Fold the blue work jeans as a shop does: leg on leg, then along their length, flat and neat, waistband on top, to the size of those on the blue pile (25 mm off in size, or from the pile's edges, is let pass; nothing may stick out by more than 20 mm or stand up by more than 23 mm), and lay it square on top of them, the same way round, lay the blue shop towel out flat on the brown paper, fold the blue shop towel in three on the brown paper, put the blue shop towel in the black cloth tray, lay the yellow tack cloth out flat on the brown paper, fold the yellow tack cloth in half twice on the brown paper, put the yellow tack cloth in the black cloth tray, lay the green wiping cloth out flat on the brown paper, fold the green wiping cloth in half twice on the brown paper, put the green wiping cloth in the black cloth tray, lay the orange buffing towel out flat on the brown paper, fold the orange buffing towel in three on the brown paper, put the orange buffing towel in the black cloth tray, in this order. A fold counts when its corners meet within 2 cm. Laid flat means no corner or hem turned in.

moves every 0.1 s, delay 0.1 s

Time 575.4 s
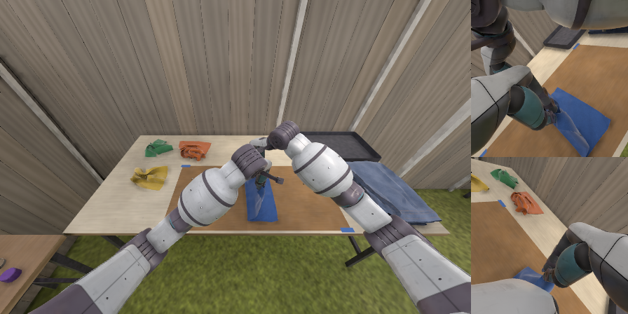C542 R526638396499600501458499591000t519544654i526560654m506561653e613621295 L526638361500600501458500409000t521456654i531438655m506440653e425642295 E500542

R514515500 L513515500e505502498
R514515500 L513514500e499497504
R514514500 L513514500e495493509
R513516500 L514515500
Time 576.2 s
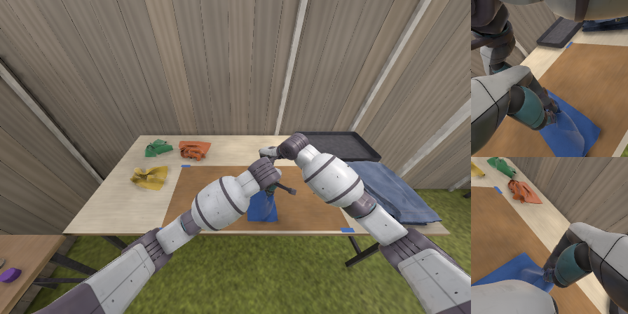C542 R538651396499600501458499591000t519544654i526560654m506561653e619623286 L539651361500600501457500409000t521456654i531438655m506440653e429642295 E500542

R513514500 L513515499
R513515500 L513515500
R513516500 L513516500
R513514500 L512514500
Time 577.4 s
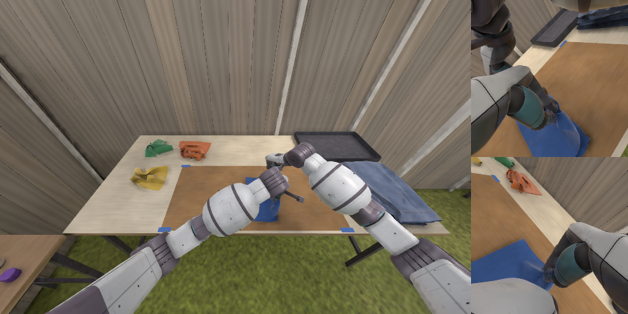C542 R547661396499600501458499591000t519544654i526560654m506561653e624624280 L547661361500600501457501409000t521456654i531438655m506440653e435644293 E500542

R500500500
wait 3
R494493500 L494492500
R488485500 L488485500
R485481500 L485482500
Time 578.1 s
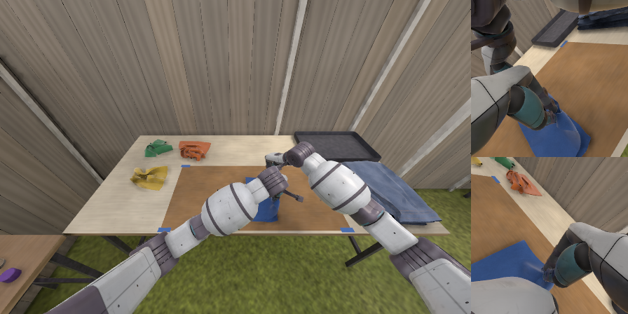C542 R545659396499600501458499591000t519544654i526560654m506561653e623624280 L545658361500600501458501409000t521456654i531438655m506440653e434644293 E500542

R485483500 L485483500
R486483501 L486482500
R487482501 L487482501
R487483499 L487483501e490493506
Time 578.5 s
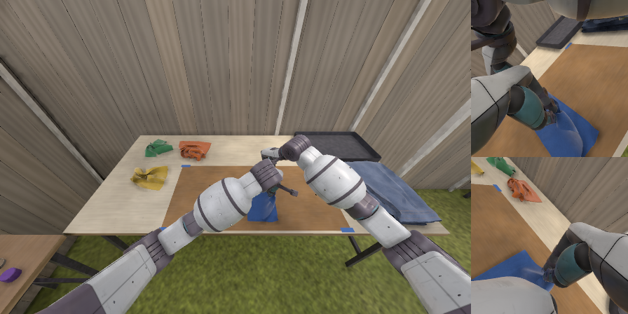C542 R539651396499600501458499591000t519544654i526560654m506561653e621623285 L539651361500600501457501410000t521456654i531438655m506440653e431643295 E500542

R486482499 L487482500
R486482500 L486482500
R486484500 L486483499
R487483500 L486482500
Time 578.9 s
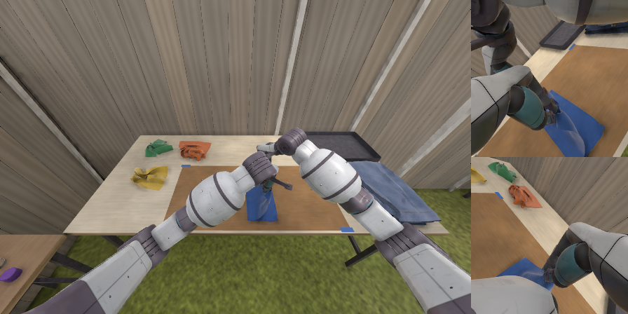C542 R533644396499600501458499591000t519544654i526560654m506561653e618622289 L533643361500600501457501409000t521456654i531438655m506440653e427640297 E500542

R487482501 L487481500
R487483500 L487483500
R488484500 L488484500
R492489500 L492490500
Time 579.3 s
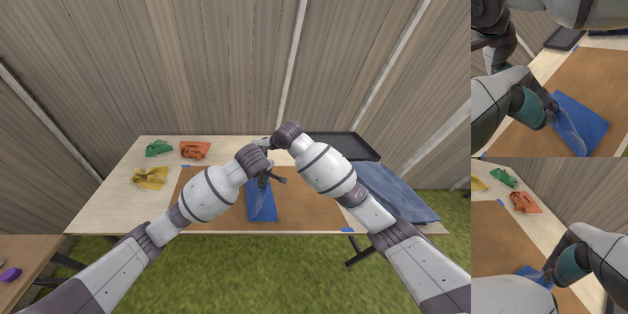C542 R527636396499600501458499591000t519544654i526560654m506561653e614621294 L527635361500600501457501409000t521456654i531438655m506440653e423638299 E500542

hold
hold
hold
hold
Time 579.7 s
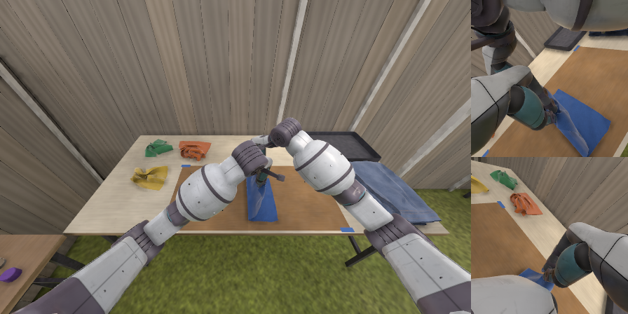C542 R526634396499600501458499591000t519544654i526560654m506561653e613620296 L526634361500600501457501410000t521456654i531438655m506440653e422637300 E500542

hold
R499500500
L499499500
hold
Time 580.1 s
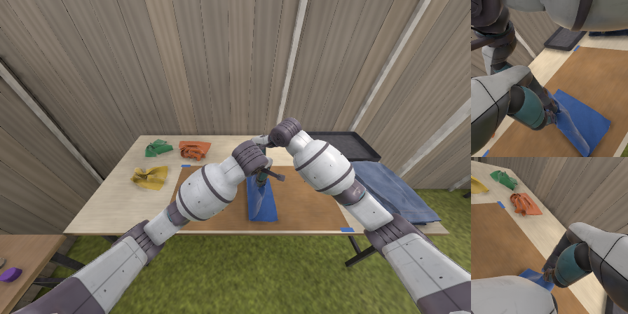C542 R526634396499600501458499591000t519544654i526560654m506561653e613620296 L526634361500600501457501409000t521456654i531438655m506440653e422637300 E500542

L500500500
hold
hold
hold
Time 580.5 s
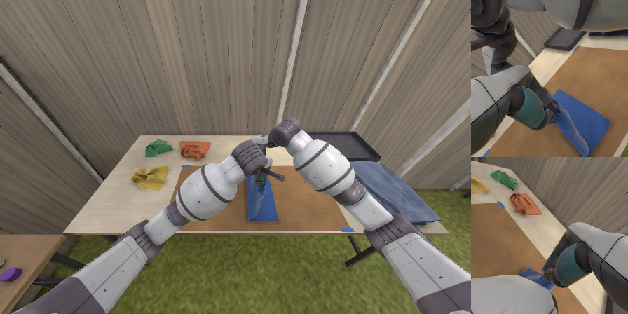C542 R526634396499600501458499591000t519544654i526560654m506561653e613620296 L526634361500600501457501409000t521456654i531438655m506440653e422637300 E500542

hold
hold
hold
hold
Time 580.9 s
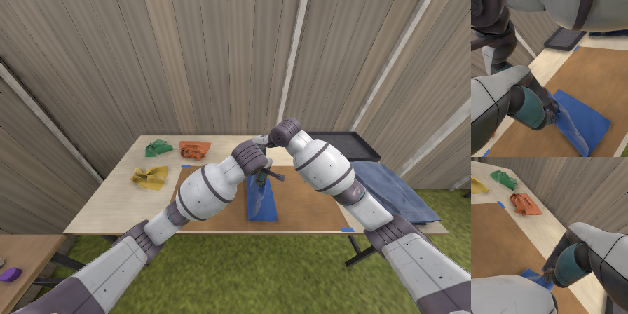C542 R526634396499600501458499591000t519544654i526560654m506561653e613620296 L526634361500600501457501409000t521456654i531438655m506440653e422637300 E500542

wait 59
R501496500 L501497500
R502493500 L502493500
R502492500 L502491500
R502493499 L502493500
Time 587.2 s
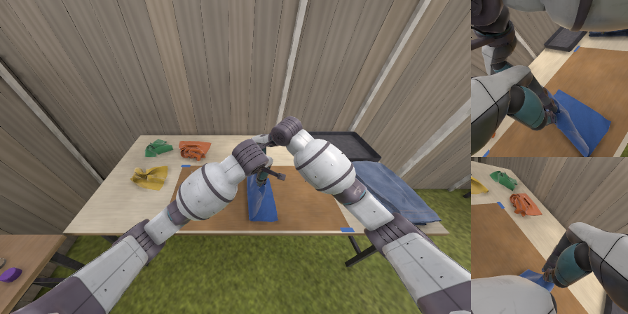C542 R526633396499600501458499591000t519544654i526560654m506561653e613620296 L526632361500600501457501409000t521456654i531438655m506440653e423637300 E500542

R502492499 L502493500
R502493500 L502493500
R501496500 L502496500
L501499500
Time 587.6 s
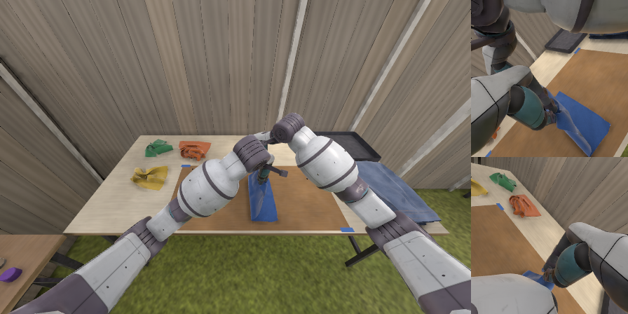C542 R527629396499600501458499591000t519544654i526560654m506561653e614618297 L527629361500600501457501409000t521456654i531438655m506440653e425636302 E500542

hold
hold
hold
hold
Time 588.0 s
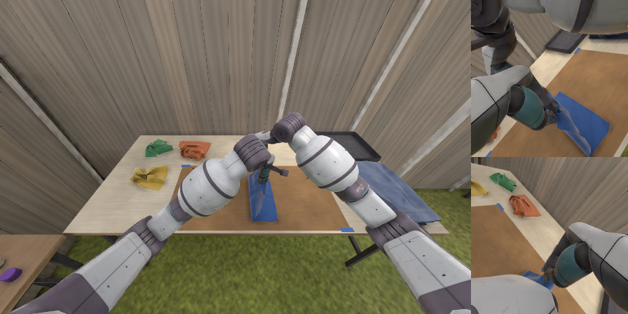C542 R527629396499600501458499591000t519544654i526560654m506561653e614618297 L527629361500600501457501409000t521456654i531438655m506440653e425636302 E500542

hold
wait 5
R505505500 L505505500
R509510501 L509511500
R512513500 L512514500
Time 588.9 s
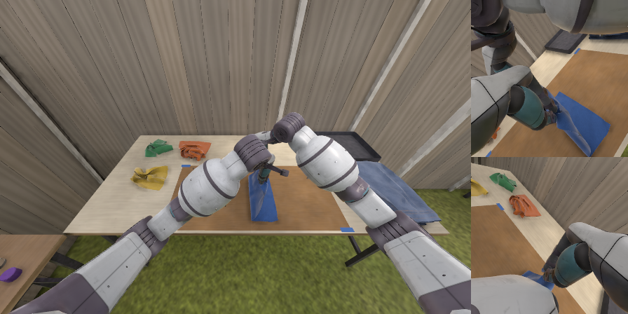C542 R528630396499600501458499591000t519544654i526560654m506561653e614618296 L528629361500600501457501409000t521456654i531438655m506440653e426636302 E500542

R512512500e510500492 L512513500e504502500
R512512500 L512513500e497496506
R511513500 L511513500e493491509
R511513500 L510512500
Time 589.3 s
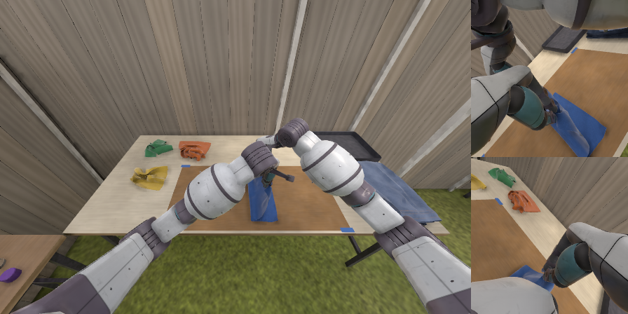C542 R533635396499600501458499591000t519544654i526560654m506561653e618619293 L533635361500600501457501409000t521456654i531438655m506440653e426636303 E500542

R511513500 L510512500
R511513500 L511514499
R511512500 L512513500
R511513500 L511513501
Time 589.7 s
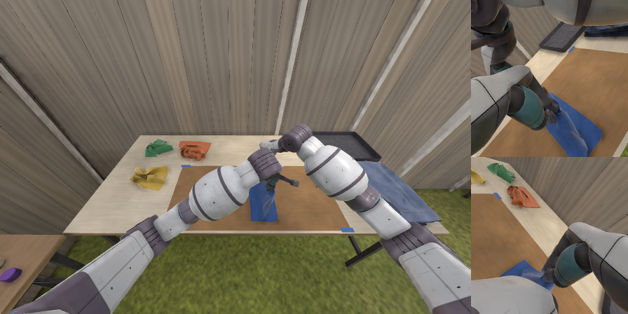C542 R538641396499600501458499591000t519544654i526560654m506561653e621620289 L538641361500600500457500410000t521456654i531438655m506440653e428636303 E500542

R511513500 L510513501
R511513500 L511513500
R511513500 L511512499
R512514500 L511514499e505502499
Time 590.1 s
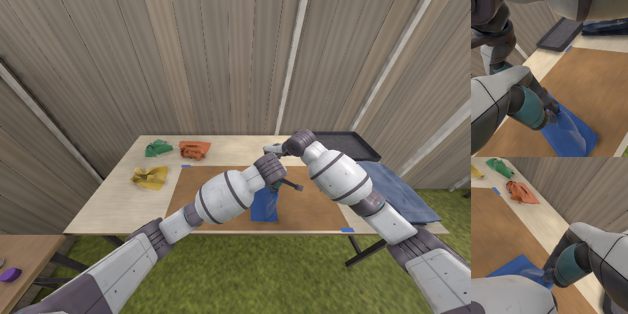C542 R543647396499600501458499591000t519544654i526560654m506561653e623620285 L543647361500600501457500410000t521456654i531438655m506440653e431637302 E500542

R512513500 L511514500
R511513500 L511513500
R510514500 L510513500
R510514500 L510513499
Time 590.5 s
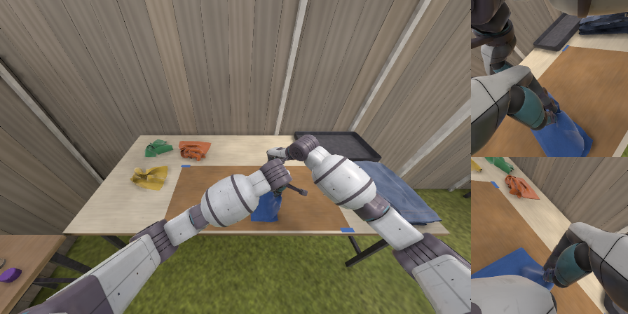C542 R547653396499600501458499591000t519544654i526560654m506561653e625621281 L548653361500600500458500409000t521456654i531438655m506440653e434638301 E500542

R511514500 L510514499
R510513500 L510514500
R509512500 L510512500
R506508500 L507507500
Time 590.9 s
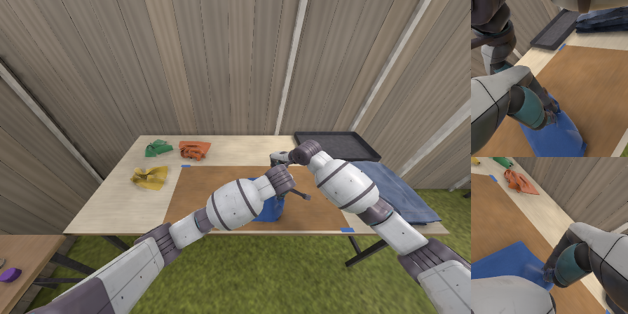C542 R552659396499600501458499591000t519544654i526560654m506561653e627622278 L552659361500600500457500409000t521456654i531438655m506440653e437640299 E500542

hold
hold
hold
R494502500 L493503500
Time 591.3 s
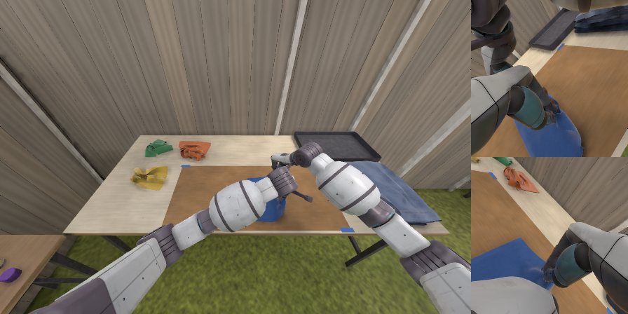C542 R553661396499600501458499591000t519544654i526560654m506561653e627622277 L554660361500600501457501410000t521456654i531438655m506440653e438640299 E500542

R489504500 L488505500
R486506500 L486505499
R485505500 L486504499
R485505499 L486506499
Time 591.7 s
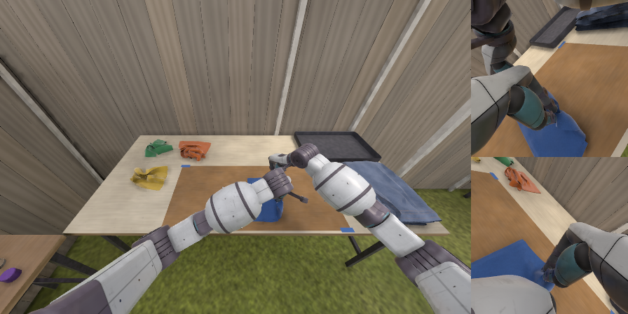C542 R550662396499600501458499591000t519544654i526560654m506561653e625623278 L550662361500600501458501409000t521456654i531438655m506440653e435641297 E500542

R486505499 L487506500
R487505499 L487506500e485499498
R487506500 L487506500
R487507500 L486506500
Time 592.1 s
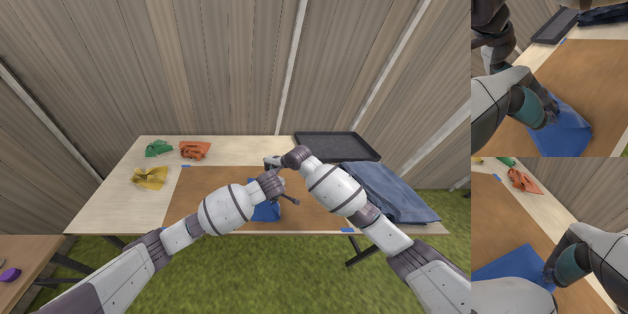C542 R543664395499600501458499591000t519544654i526560654m506561653e621626280 L544664360500600501457501409000t521456654i531438655m506440653e429642296 E500542

R486507500 L486507500
R486507500 L487507500
R487507500 L487507500
R487506500 L487507500
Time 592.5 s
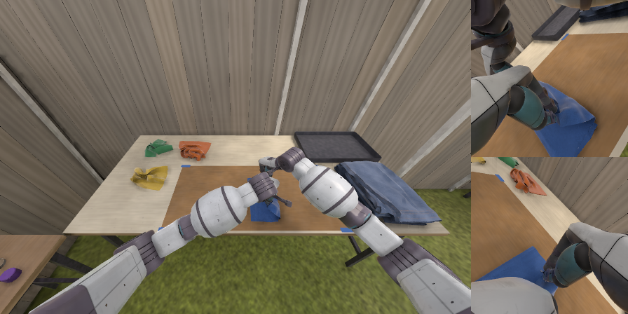C542 R538668396499600501458499591000t519544654i526560654m506561653e617628281 L538667361500600501457501410000t521456654i531438655m506440653e423642293 E500542

R487506500 L487507501
R487507500 L487507501
R487508500 L487507500
R487508500 L488508500
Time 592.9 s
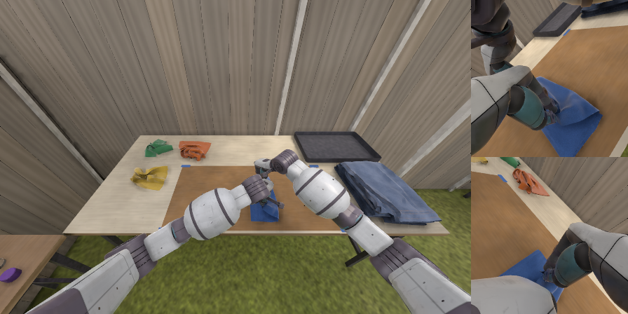C542 R532670396499600501458499591000t519544654i526560654m506561653e613631282 L532670361500600501457501410000t521456654i531438655m506440653e418643291 E500542

R488509500 L488509500
R489510500 L489509500
R489509499 L489509500
R489509500 L488510500
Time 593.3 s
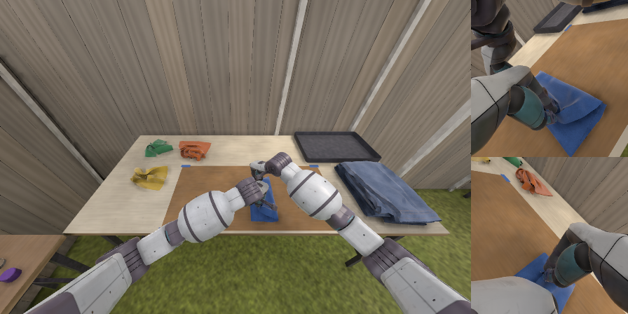C542 R527674396499600501458499591000t519544654i526560654m506561653e609633283 L527674361500600501457501409000t521456654i531438655m506440653e413643288 E500542

R490509500 L489509500
R493506500 L493506500
hold
R500500500
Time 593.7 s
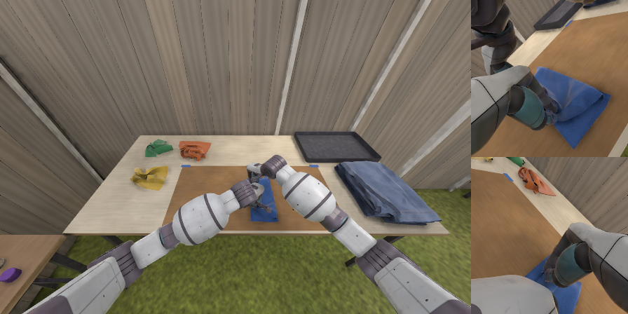C542 R523678396499600501458499591000t519544654i526560654m506561653e606635283 L523677361500600501457501410000t521456654i531438655m506440653e409643286 E500542

hold
hold
hold
L500500500
R500501500499501499500 L500501500501499500500
